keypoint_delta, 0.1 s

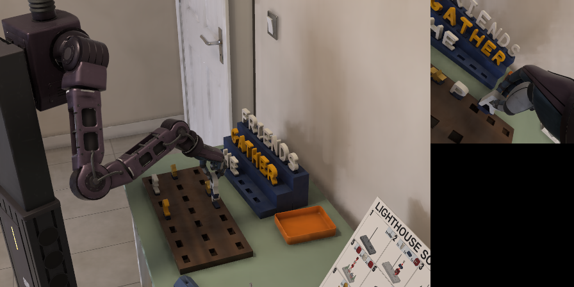R -45 889 1418, 5 100 2, 94 -5 34, 8, tips 12 29 104, 19 50 105, 5 50 105, -9 35 47, -18 35 43. Base. Camera 1063, -2 48 87, 100 4 0

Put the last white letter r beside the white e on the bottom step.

R520501544508500503493501498t502522491i499489496m500489495r500500500l500500500 B500500500
